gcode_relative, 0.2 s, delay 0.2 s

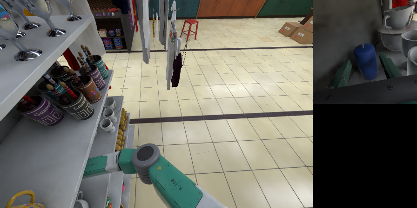R 764 -22 862, 88 -43 -17, -44 -90 0, 62. Base. Camera 233 -66 1416, 27 -53 -81, -89 -45 0

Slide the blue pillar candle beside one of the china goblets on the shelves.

G91 G1 X11.4 Y-6.4 Z-2.6
